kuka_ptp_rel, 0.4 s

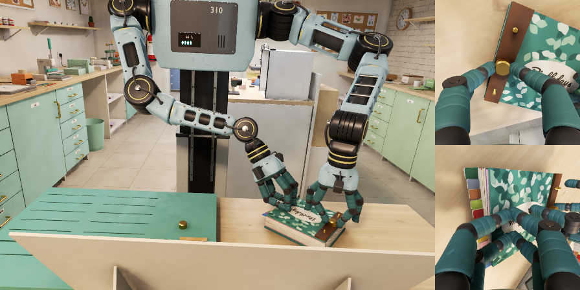R joints 33 -10 -84 66 10 -47 35, 385 240 46, 39 51 -77, 47 61 64, 0, tips 18 0 127, 19 7 132, -19 8 133, -19 1 128. L joints 60 60 -92 91 -106 63 -79, 444 331 56, 0 0 -100, -40 -92 0, 14, tips 19 9 130, 19 -21 134, -19 -56 131, -19 56 131. Torso joints 835. Base. Camera 1062 40 441, -94 2 -33, 0 100 4

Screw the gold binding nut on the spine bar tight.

R: PTP_REL {A1 -0.02, A2 0.04, A3 -0.01, A4 0.08, A5 -0.04, A6 -0.02, A7 0.03}
R: GRIP(0.2)
L: PTP_REL {A1 0.64, A2 -0.17, A3 -0.60, A4 -1.14, A5 0.69, A6 -0.05, A7 -18.08}
L: GRIP(0.0)
